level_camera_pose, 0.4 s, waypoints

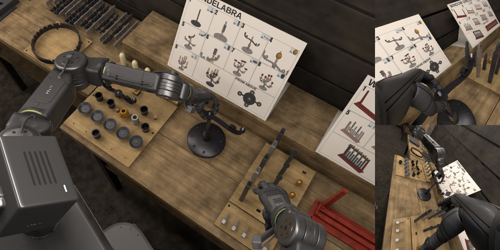R 190 866 219, 0 100 0, -18 0 98, 81, tips 13 -10 103, 18 89 104, 3 89 105, -11 90 102, -24 88 86. L 77 1001 562, 22 94 -27, -78 0 -62, 22, tips 12 -22 104, 20 -57 105, 6 -56 105, -8 -35 47, -18 -35 43. Base. Camera 1190, 1 89 46, 100 -1 0
R548717305500600500482500598081t500500500i500500500m500500500r500500500l500500500 L519750390522594473422500438022t500500500i500500500m500500500r500500500l500500500 B500500500

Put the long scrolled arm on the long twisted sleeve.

R547716305 L519758390522594473422500437008t504470488i498515495m498514494
